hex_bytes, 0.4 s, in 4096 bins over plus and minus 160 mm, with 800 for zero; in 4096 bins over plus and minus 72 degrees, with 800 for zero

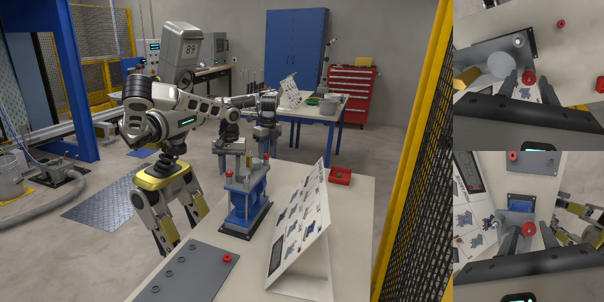R 5 451 895, 0 100 0, -99 0 14, 45. L 154 452 1043, 0 100 0, 81 0 59, 45. Base. Camera 696, 0 39 92, 100 1 0

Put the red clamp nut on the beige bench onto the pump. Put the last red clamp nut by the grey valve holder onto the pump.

8657FC6E37FF80170797D8658376C98017FF6F796B800800800
